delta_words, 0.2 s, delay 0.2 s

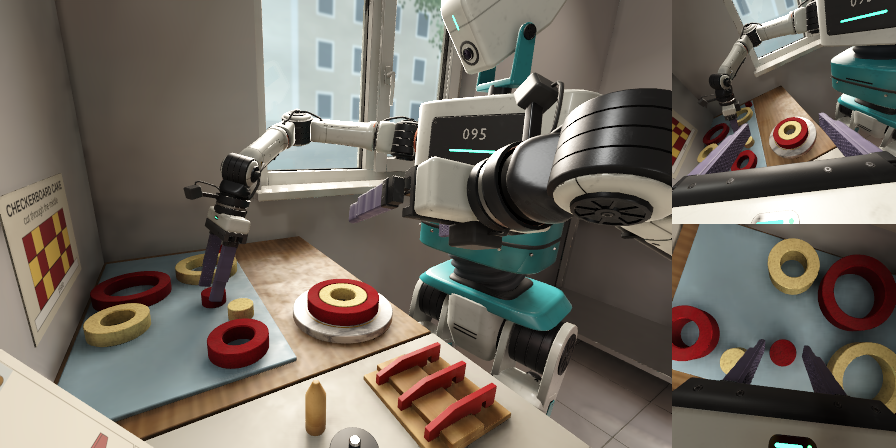R -261 313 604, -25 95 -18, -60 0 80, 70. L 95 107 413, -27 38 88, 96 19 21, 128. Base. Camera 1209, 1 26 96, 100 -2 0

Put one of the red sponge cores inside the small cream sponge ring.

R down 1 near 1 tipaway 0 close 24 L right 0 B500500500
